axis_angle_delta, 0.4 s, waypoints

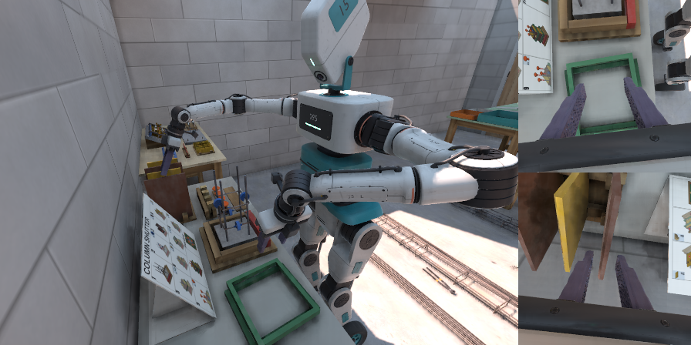R 693 -322 1002, 44 1 -90, -3 100 0, 36. L 423 242 960, 5 -42 -91, -99 -11 0, 60. Base. Camera 632 719 1439, -32 -84 -44, -93 37 -3

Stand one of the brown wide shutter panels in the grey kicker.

right position: -0.2 0.2 -3.4; rotation: 0.13 -0.11 0.99 0.4
left position: 0.0 0.0 0.0; gripper: 6.0
base: 0.0 0.0 0.0
